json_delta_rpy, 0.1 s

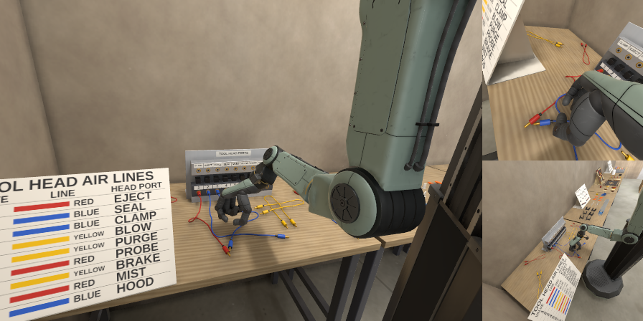R 382 -149 62, -6 29 -95, 99 -13 -10, 9, tips 22 36 128, 24 77 130, 8 52 89, -13 48 79. Base. Camera 103 386 491, 41 -85 -32, -89 -45 6

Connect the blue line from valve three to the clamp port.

{"arm": {"position": {"x": -3.0, "y": 3.5, "z": -5.6}, "rotation": {"roll": -1.6, "pitch": -1.4, "yaw": 6.2}}}
